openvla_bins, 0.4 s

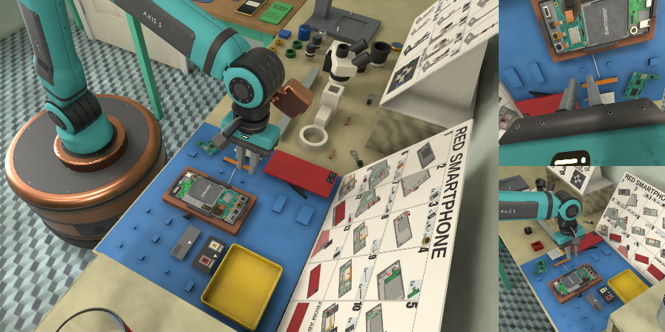R -5 -1 736, -7 67 74, -89 -38 26, 18. Camera 639, 2 -61 -80

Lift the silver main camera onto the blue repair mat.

123 162 105 130 129 127 42
